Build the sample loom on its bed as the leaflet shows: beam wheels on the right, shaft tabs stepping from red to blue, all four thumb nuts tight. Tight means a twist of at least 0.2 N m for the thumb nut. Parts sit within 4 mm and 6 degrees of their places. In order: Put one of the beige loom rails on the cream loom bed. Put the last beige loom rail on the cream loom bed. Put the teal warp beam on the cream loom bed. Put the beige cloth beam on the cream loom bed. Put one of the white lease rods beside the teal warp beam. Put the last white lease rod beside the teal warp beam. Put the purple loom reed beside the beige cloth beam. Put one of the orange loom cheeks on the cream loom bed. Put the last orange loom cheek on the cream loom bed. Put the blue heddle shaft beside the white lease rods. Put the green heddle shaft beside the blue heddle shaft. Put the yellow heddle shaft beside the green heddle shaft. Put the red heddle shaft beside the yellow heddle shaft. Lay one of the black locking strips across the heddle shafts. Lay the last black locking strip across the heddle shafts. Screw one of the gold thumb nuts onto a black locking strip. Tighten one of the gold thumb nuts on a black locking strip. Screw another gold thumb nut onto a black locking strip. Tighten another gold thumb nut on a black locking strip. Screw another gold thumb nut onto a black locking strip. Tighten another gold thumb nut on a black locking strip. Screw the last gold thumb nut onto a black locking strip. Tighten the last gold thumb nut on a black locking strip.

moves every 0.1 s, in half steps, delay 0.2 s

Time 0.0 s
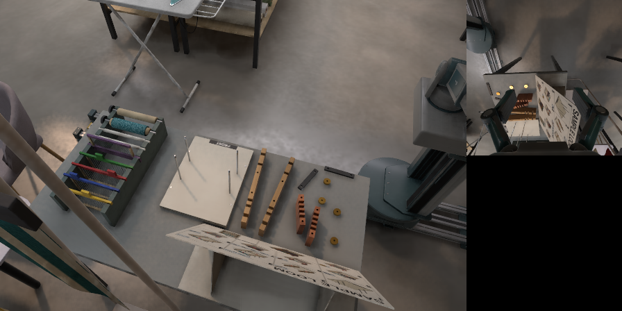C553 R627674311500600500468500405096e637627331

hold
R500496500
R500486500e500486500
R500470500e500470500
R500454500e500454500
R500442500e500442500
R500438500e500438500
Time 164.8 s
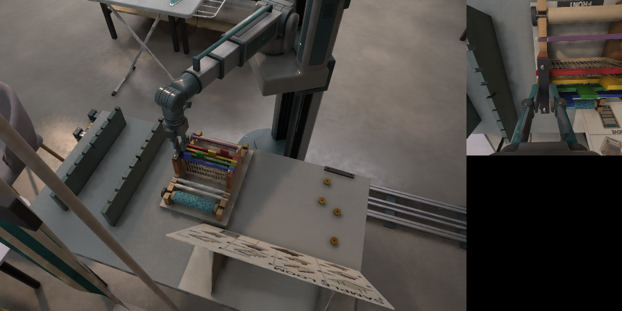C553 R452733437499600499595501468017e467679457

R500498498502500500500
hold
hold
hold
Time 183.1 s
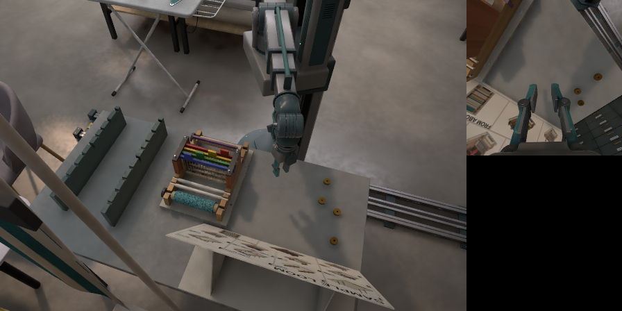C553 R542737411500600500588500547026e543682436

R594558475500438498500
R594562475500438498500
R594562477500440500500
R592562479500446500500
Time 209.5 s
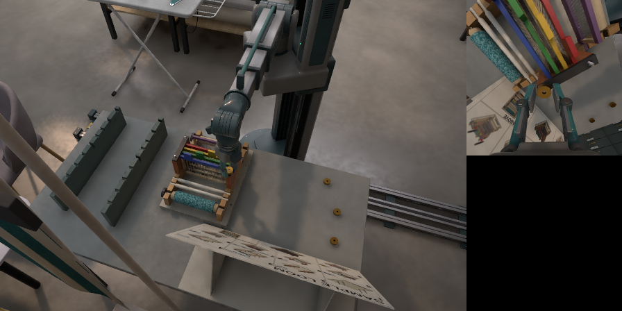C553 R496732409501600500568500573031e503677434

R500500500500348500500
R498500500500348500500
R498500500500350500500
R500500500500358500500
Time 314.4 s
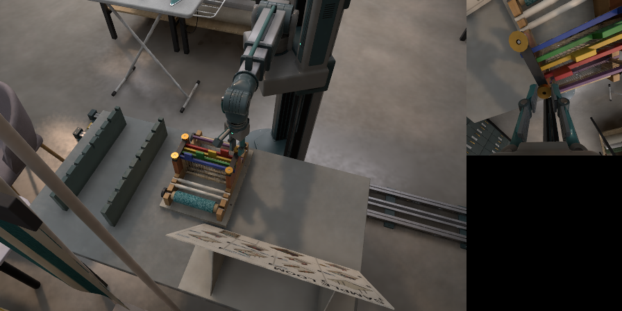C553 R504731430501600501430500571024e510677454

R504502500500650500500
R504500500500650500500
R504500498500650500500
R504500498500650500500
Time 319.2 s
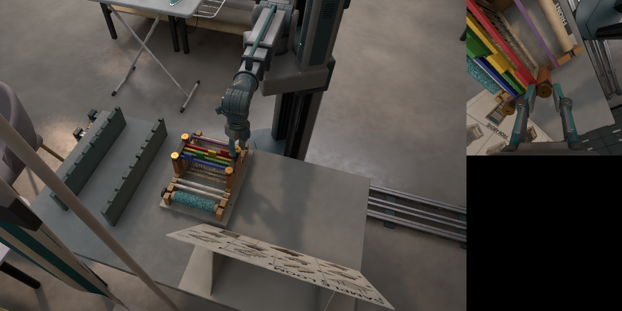C553 R503732430500600499568500573031e511677455

R502500500500350500500
R500500500500350500500
R500500500500348500500
R498500500500356500500
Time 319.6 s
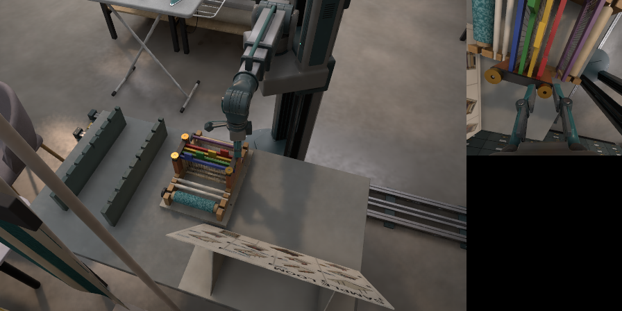C553 R504732430501600500485500599031e511678455

R500500500500398500500
hold
hold
R500500500500496500500
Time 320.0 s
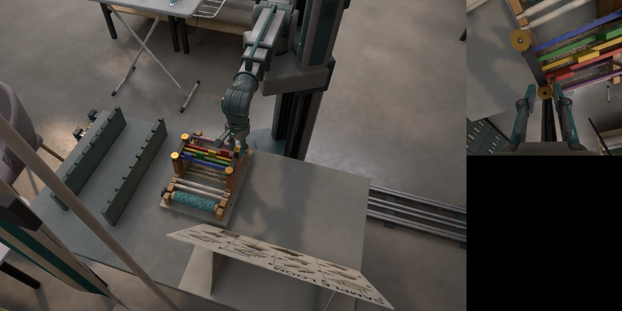C553 R504732430501600501417500556031e511678454

hold
hold
hold
hold
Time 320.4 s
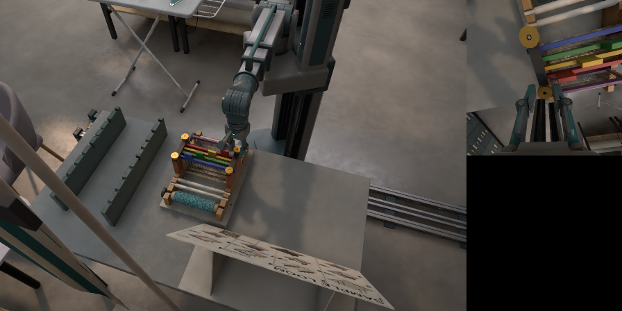C553 R505732430501600501413500550031e511678454

R500500500500550500469
R500500500500600500500
R500500500500638500500
R500500500500648500500
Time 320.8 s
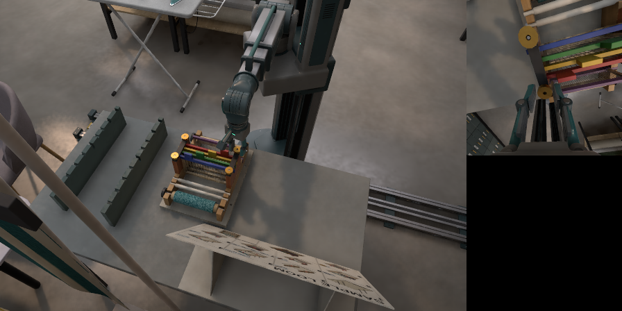C553 R505732430501600501417500555031e511678454

R502500498500650500500
R502500498500650500500
R500500498500650500500
R500500498500652500500
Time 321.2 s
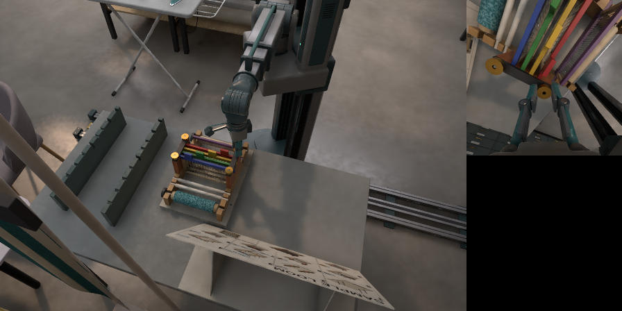C553 R504732430501600500485500599024e510678455

R500500498500652500500
R502502498500652500500
R502500498500650500500
R500500496500650500500
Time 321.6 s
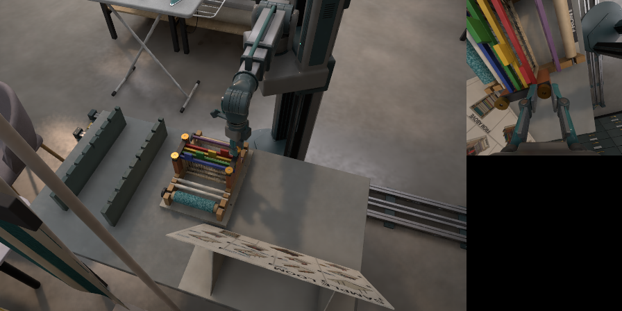C553 R503732431501600500568500573024e510678455

R500500496500650500500
R500502498500652500500
R500502498500652500500
R500500496500652500500
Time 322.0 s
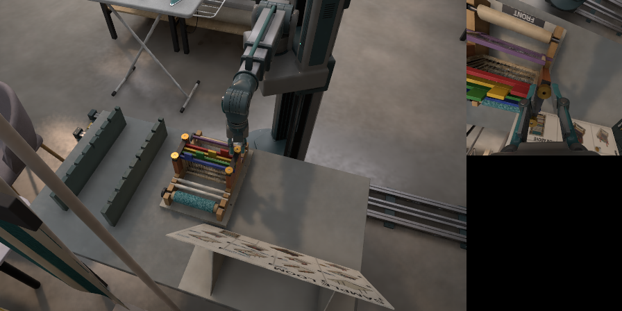C553 R503732431500600499600500493024e511678455

R500500496500652500500
R500500496500652500500
R500500496500650500500
R500500498500650500500
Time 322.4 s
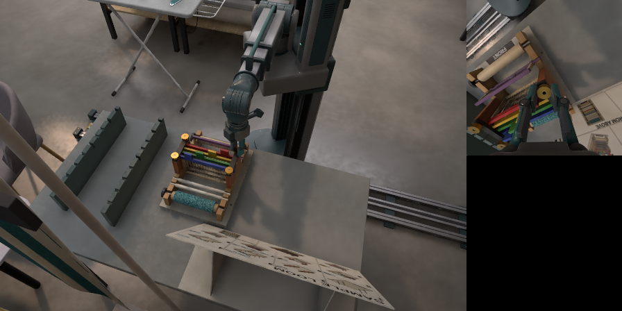C553 R503732432499600500556500417024e511678455

R498500498500650500500
R498500498500652500500
R498500498500652500500
R498500498500652500500
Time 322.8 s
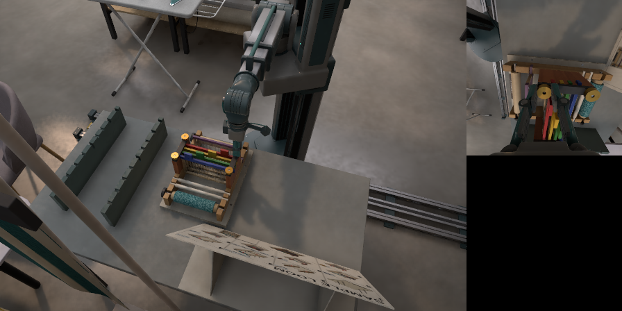C553 R504732432499600500471500404024e511678455

R498500498500652500500
R498500498500642500500
R498500498500602500500
hold
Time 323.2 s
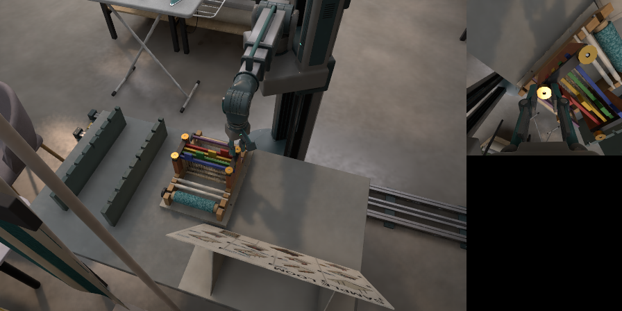C553 R505732431500600501407500464024e511678455

hold
hold
hold
R500500500500450500514
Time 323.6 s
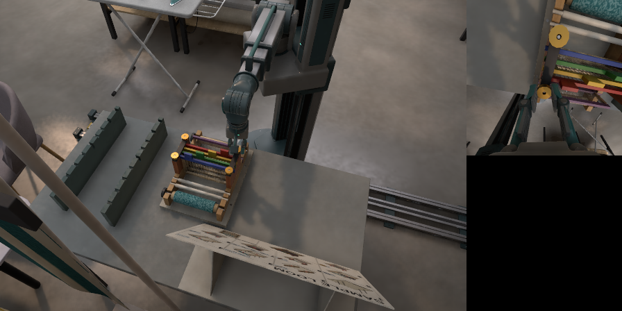C553 R505732431500600501400500508024e511678455

R500500500500400500507
R500498500500362500500
R500498502500352500500
R500500500500350500500
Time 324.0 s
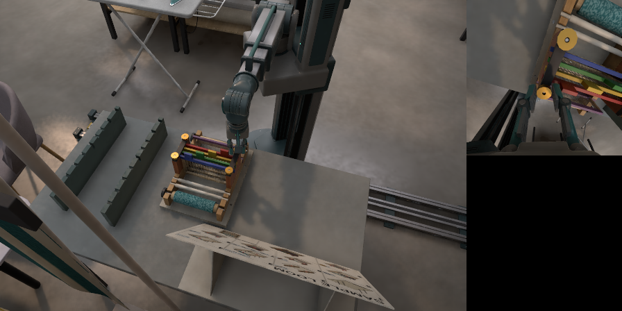C553 R505732431500600501401500484033e511678455

R500502500500350500500
R502502500500348500500
R502500500500348500500
R502500500500348500500
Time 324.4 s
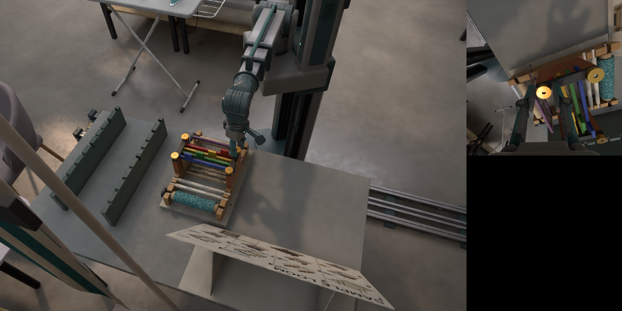C553 R504732432499600500449500414031e511678455

R500500500500350500500
R500500500500350500500
R500500500500350500500
R500500500500348500500
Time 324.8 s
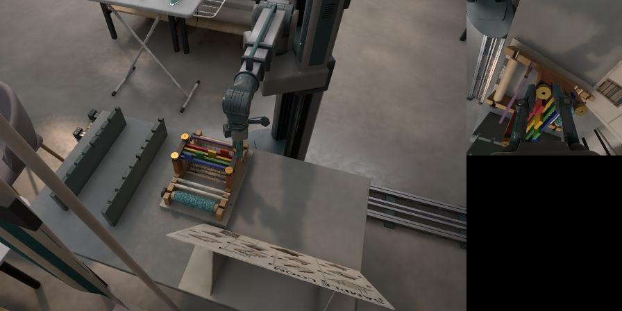C553 R504732432499600500536500407031e511678455

R500500500500348500500
R500500500500348500500
R500500500500350500500
R500498500500350500500
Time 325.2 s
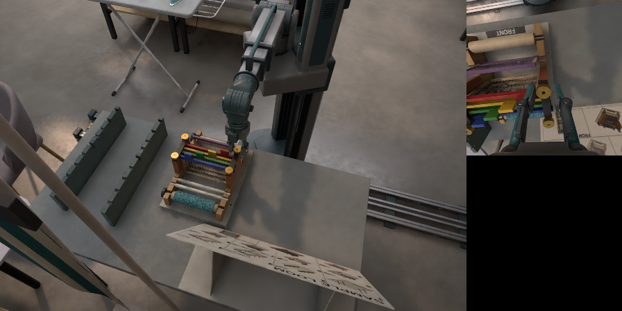C553 R503732431500600499596500470031e511678455

R500498500500350502500
R500500500500348502500
R500500500500348500500
R500500500500348500500
